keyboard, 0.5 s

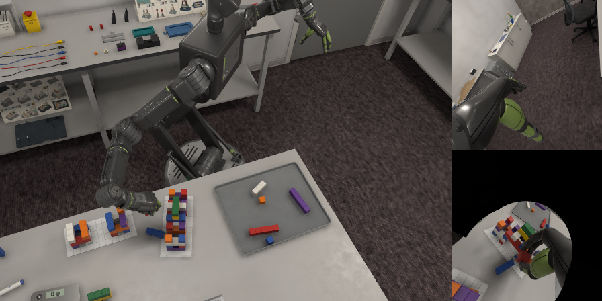R -217 1271 646, 1 100 0, 93 -1 36, 19, tips 14 29 124, 24 63 125, 5 63 125, -10 42 56, -22 42 51. L 471 1102 1420, 0 100 0, -91 0 42, 96, tips 15 12 123, 21 -106 124, 4 -106 125, -13 -107 122, -28 -104 102. Base. Camera 1469, 5 81 59, 100 -6 0

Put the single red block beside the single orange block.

R> a97 f56 w2 x15 L> a1
